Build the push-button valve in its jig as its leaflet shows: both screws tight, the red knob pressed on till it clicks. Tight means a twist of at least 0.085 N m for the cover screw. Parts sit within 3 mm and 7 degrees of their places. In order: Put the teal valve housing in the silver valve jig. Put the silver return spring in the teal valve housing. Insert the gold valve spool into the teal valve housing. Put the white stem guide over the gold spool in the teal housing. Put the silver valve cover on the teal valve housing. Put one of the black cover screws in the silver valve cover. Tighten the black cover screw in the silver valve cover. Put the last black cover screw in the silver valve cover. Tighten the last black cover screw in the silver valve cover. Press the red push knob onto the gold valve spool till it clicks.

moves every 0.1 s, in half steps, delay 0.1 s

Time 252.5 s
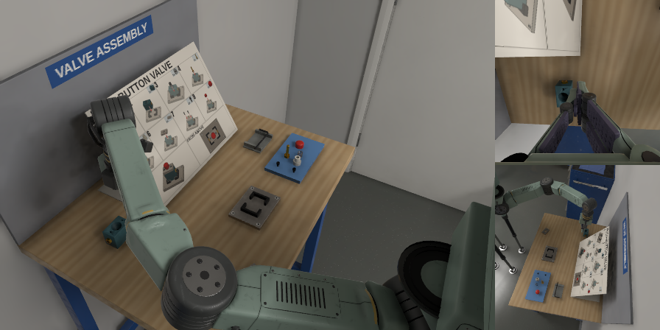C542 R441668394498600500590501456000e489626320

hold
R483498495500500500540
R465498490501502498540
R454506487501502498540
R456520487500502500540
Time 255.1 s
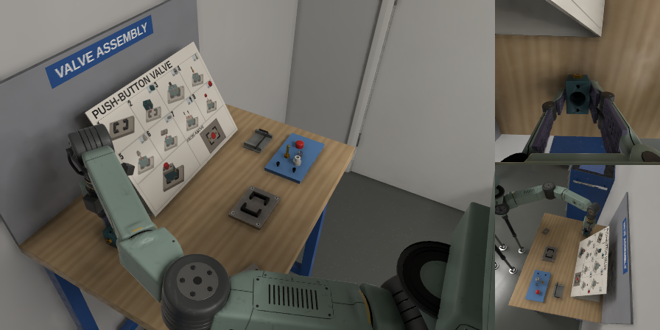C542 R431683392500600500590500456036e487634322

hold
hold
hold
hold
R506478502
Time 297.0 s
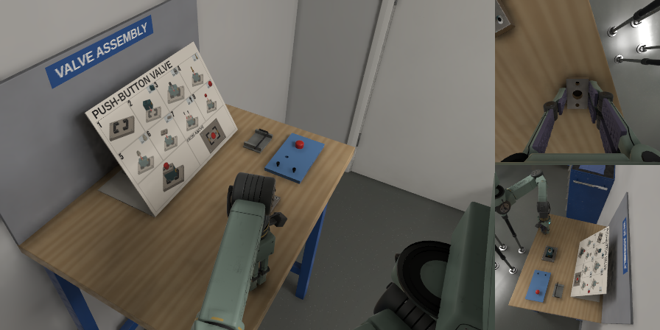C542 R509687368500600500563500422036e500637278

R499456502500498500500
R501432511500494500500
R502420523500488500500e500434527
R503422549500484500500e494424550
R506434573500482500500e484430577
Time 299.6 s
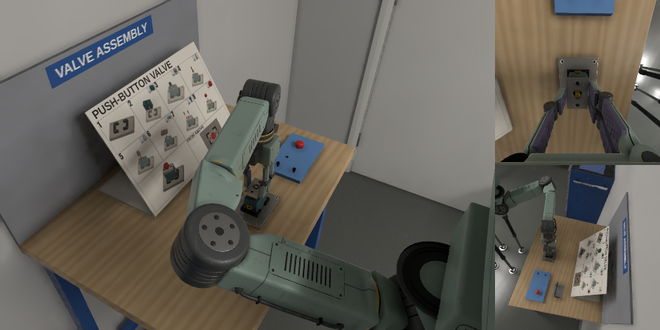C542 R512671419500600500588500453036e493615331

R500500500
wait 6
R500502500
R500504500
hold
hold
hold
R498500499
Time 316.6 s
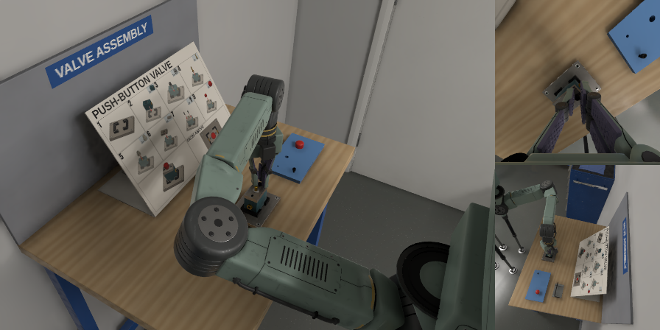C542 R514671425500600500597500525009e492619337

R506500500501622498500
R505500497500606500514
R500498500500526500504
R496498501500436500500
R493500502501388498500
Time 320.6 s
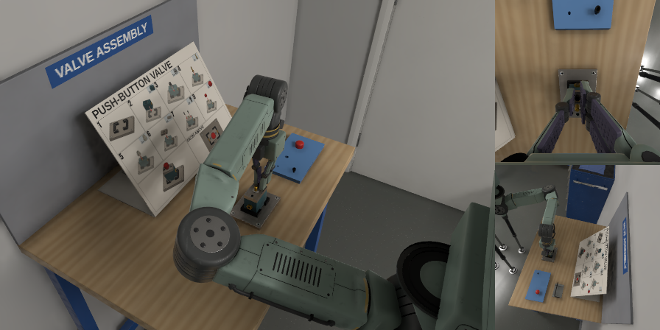C542 R515671425500600501584500446009e490626339

hold
R500500500
R500500500498492499514
R498500501498452499504
R493500502500406500500
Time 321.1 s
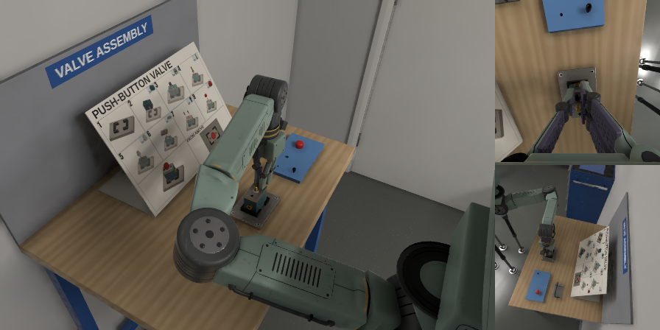C542 R515671425500600500584500446010e490626339

R494500500500384500500
R494500498500380500500e507476492
R494500500500380500500
R494500498500394500488
R500498500500478500500
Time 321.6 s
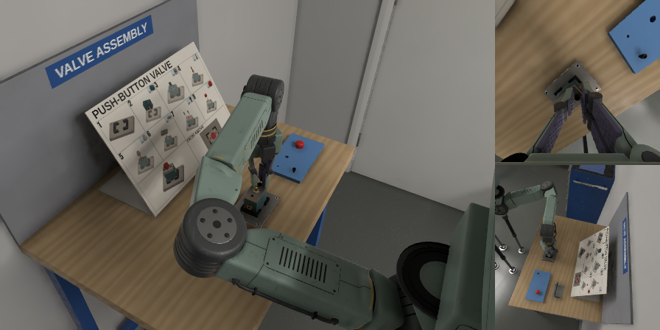C542 R513671425500600500589500545012e492620338

R504500501500566500500
R506500502500612500500
R506498500500620500500
R507498498500620500500
R505498497500606500514
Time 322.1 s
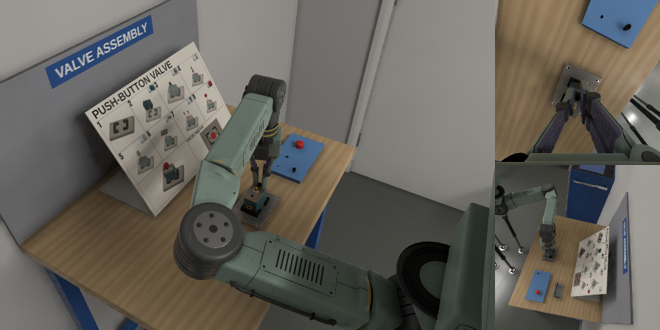C542 R514671425500600500598500481009e491623338

R500498500500524500504
R496498501500436500500
R493500502500388500500
R494502500501380498500
R494500498500378500500
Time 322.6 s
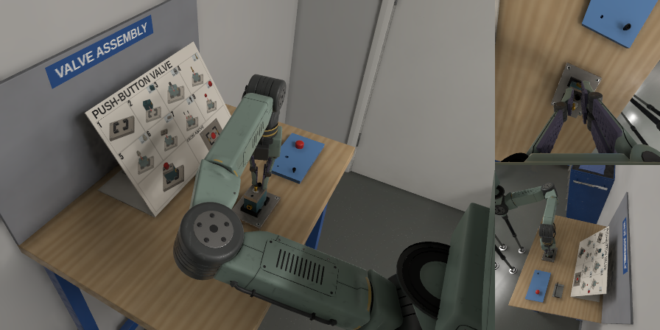C542 R514671425499600500600501503013e491622338

R495500496500394500487
R500500500500474500500
R504500501501564498500e491528508
R508500502500612500500
R508500502500622500500
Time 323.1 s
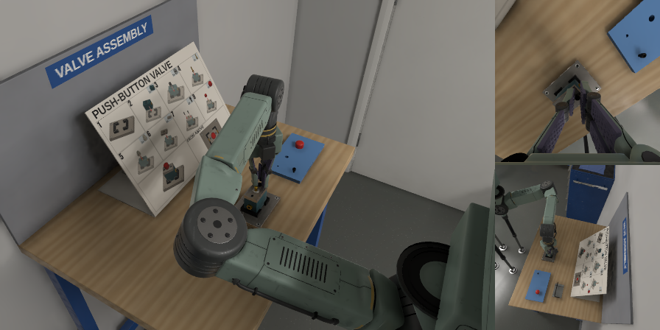C542 R514671425500600500597500524008e492619337

R506500500500620500500
R504500499500606500514
R500500500500522500505
R496500501500436500500
R494502500500390500500
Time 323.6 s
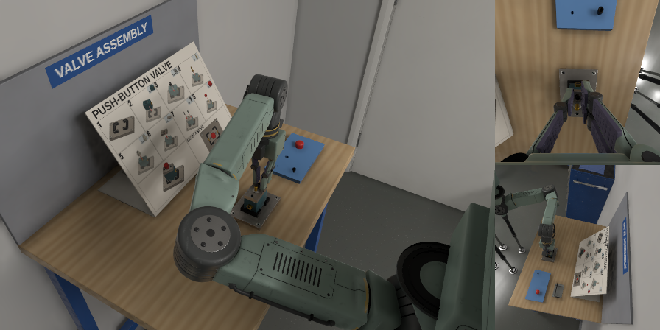C542 R515671425500600500593500462013e490626339

R494500500501380498500
R494500498500380500500
R494500498500396500487
R500500500500476500500e500500500
R504498501500562500500
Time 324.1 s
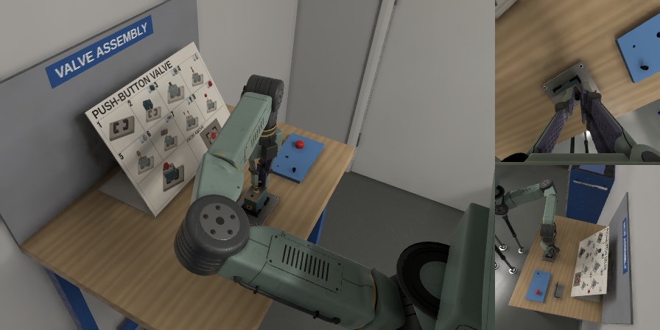C542 R513671425500600500584500554010e493617337

R506498502500610500500
R506498502500622500500
R507498498500622500500
R505498497500604500514
R500500500500524500504
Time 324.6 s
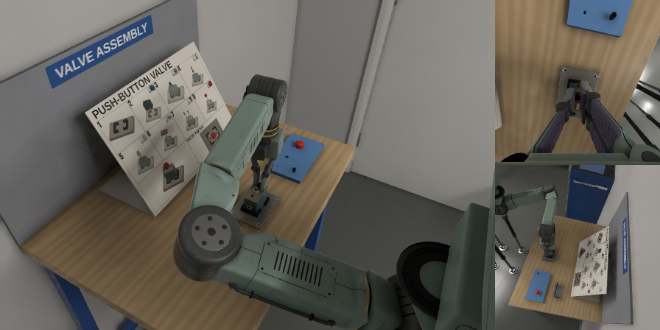C542 R515671425500600500592501462008e491625339

R496500501500438500500
R494500500500388500500
R494500500501380498500
R494500500501380498500
R494500498500396500488e508476494
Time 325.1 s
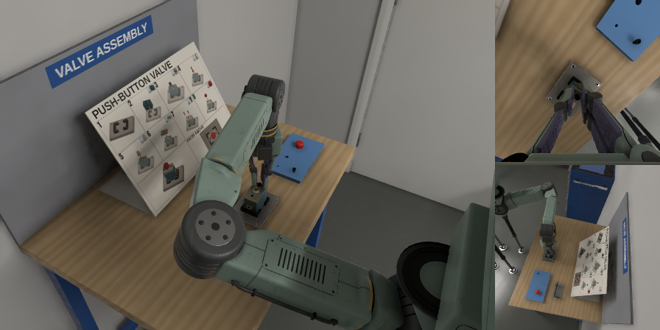C542 R514671425500600500597500524013e492621338

R500498500500474500500
R504500501500564500500
R506500502500612500500
R506500500500620500500
R507500498500620500500
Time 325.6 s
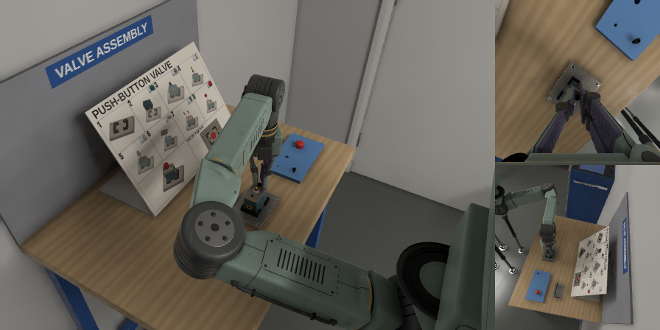C542 R514671425500600500600500502008e491622338

R505500497500612500500
R502500499500572500500
R500500500500528500500
hold
hold
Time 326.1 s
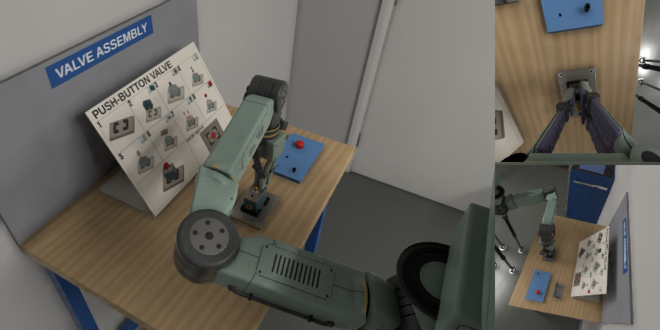C542 R515671425500600500581500441008e490627339

R496500501500452500514
R493500502500402500505
R493500502500378500500
R494502500500378500500
R494498498500380500500e509470492
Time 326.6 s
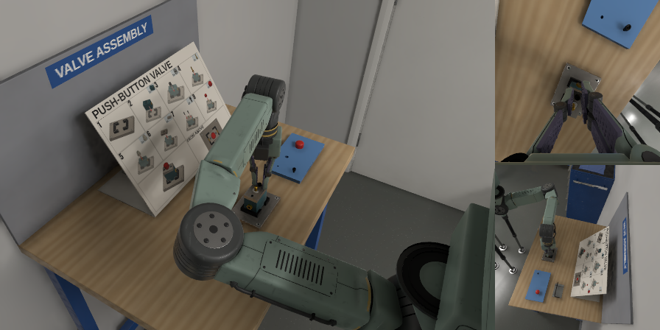C542 R514671425500600500600500503013e491623338

R495498496500394500487
R500500500500476500500
R504500501500564500500
R508500502500610500500
R508500502500620500500
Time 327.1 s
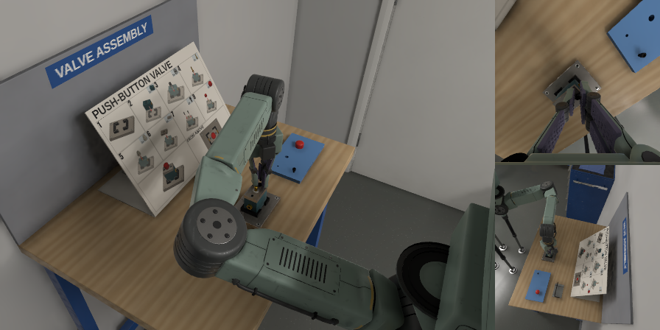C542 R514671425500600500597500525008e492620337

R506500500500622500500
R504500499501608498515
R500500500501526498505
R496502501500436500500
R494500500500388500500
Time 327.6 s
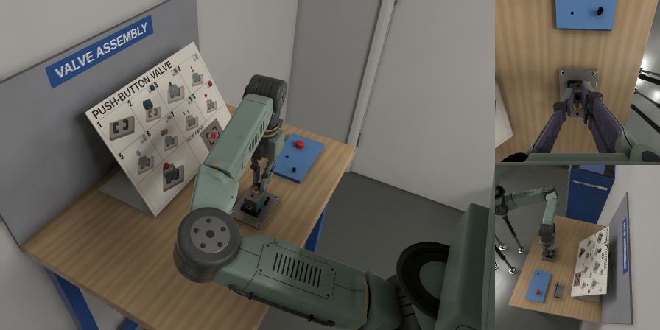C542 R515671425500600500592500462013e490626339

R494500500500380500500e506474493
R494500498500378500500
R494500498500394500487
R498500499500476500500
R504500501500566500500
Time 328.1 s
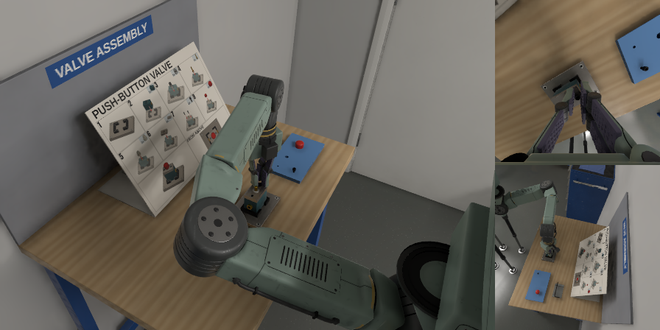C542 R513671425500600500584500555009e492618337

R506500502500612500500
R508500500500622500500
R506500500500620500500
R504500499500604500514
R500500500500524500505
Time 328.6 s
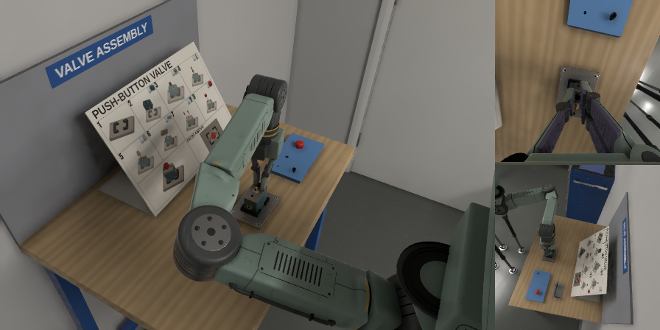C542 R515671425500600500592501461008e491625339

R496500501500436500500
R494500500501390498500
R494500500501378498500e508472494
R494500498500378500500
R494500498500396500487
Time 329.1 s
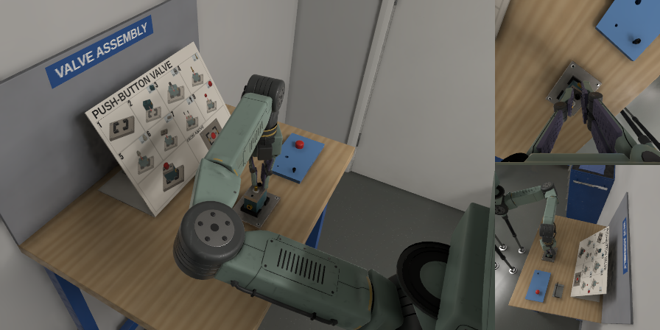C542 R514671425500600500597500525013e491621338

R498498499500476500500
R504500501500562500500
R506500502500612500500
R506500502500622500500
R506500500500622500500
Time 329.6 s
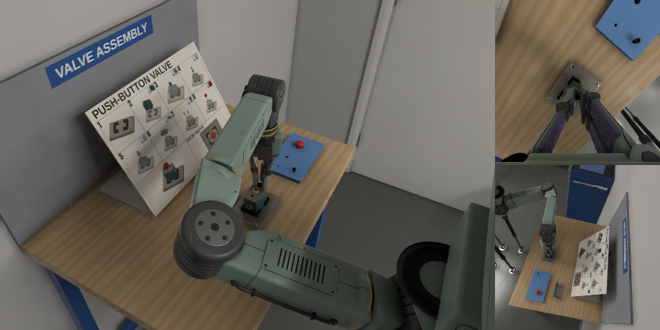C542 R514671425500600500600500503008e492621338

R505500497500606500514
R500500500500522500505e497512503
R496500501500436500500
R493500502500388500500
R494500500500378500500
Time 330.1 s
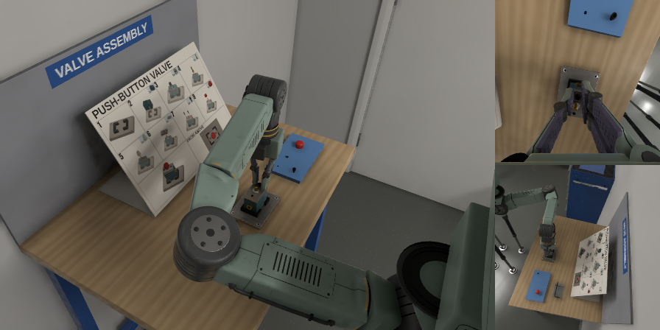C542 R514671425499600500600501493013e491623338

R494500498501380498500
R494500498500396500487
R498500499500476500500
R504500501500564500500
R508500502500612500500
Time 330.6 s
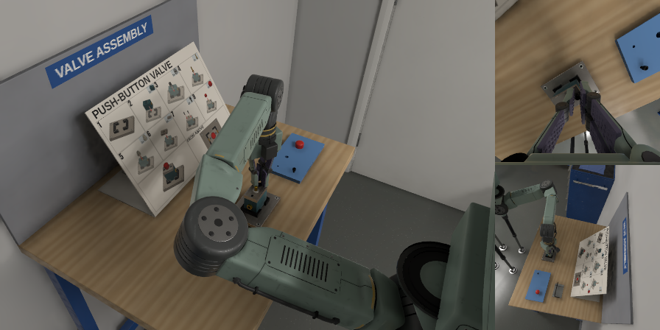C542 R513671425500600500590500544008e492618337

R508500500500622500500
R506500500500622500500
R505500497500614500500
R502500499501574498500e494526505
hold
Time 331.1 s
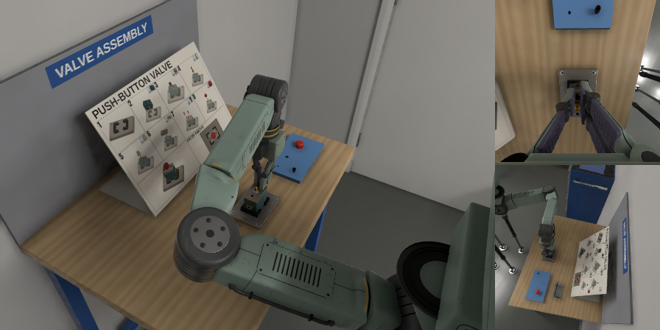C542 R515671425499600500584501446008e490626339

R500500500500504500500
R500500500
R500500500500492500514
R496500501500452500505
R493500502500408500500
